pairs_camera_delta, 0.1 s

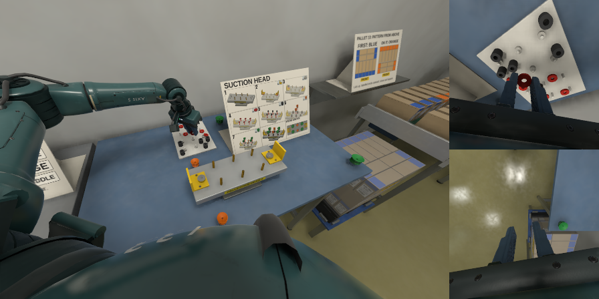R 480 5 243, 0 70 72, -58 -59 57, 29. L -138 -77 642, 9 48 87, -91 -31 26, 22. Base. Head 15 46. Camera 1340, 0 -69 -72

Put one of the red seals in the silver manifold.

R: position x=+0 y=-1 z=+0 | L: position x=+37 y=-7 z=-35 rotation rx=-3.1 ry=-0.8 rz=+0.2 grip=-22 | base forward=+0 left=+0 turn_left=+0.0
